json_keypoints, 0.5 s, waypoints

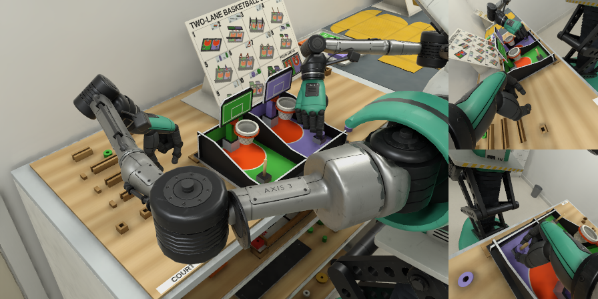R 368 -111 52, -17 -11 -98, -51 86 0, 9, tips 15 29 125, 15 63 125, 7 43 73, -9 41 65, -21 39 59. L 470 314 130, -14 0 -99, -3 100 0, 14, tips 15 -27 124, 15 -68 125, 7 -44 74, -10 -41 66, -21 -39 59. Base. Camera -109 700 707, 57 -54 -62, -69 -72 0
{"right": {"points": [389.1, -97.9, 169.5, 375.6, -123.4, 52.1, 360.8, -98.1, 52.0], "thumb": [15.2, 29.0, 124.9], "index": [15.2, 63.2, 125.4], "middle": [6.7, 43.5, 72.8], "ring": [-9.5, 40.5, 65.0], "little": [-20.8, 39.2, 58.8]}, "left": {"points": [485.8, 314.9, 249.1, 468.9, 331.3, 130.3, 470.1, 297.7, 130.2], "thumb": [14.8, -27.0, 123.9], "index": [15.1, -67.5, 125.4], "middle": [6.5, -43.8, 73.8], "ring": [-10.2, -40.7, 65.6], "little": [-21.5, -38.7, 59.1]}, "base": [0.0, 0.0, 0.000]}

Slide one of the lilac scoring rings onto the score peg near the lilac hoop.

{"right": {"points": [389.2, -98.6, 168.2, 376.7, -125.9, 50.7, 359.1, -95.9, 50.8], "thumb": [14.9, 25.1, 125.0], "index": [15.1, 66.1, 125.6], "middle": [6.6, 43.5, 73.0], "ring": [-9.5, 40.5, 64.2], "little": [-20.6, 39.3, 58.8]}, "left": {"points": [485.2, 314.4, 249.1, 468.7, 330.7, 130.3, 469.8, 297.5, 130.2], "thumb": [14.9, -26.9, 123.9], "index": [14.7, -67.1, 125.3], "middle": [6.4, -43.2, 73.2], "ring": [-10.2, -40.7, 65.7], "little": [-21.2, -38.8, 59.1]}, "base": [0.0, -0.5, 0.000]}
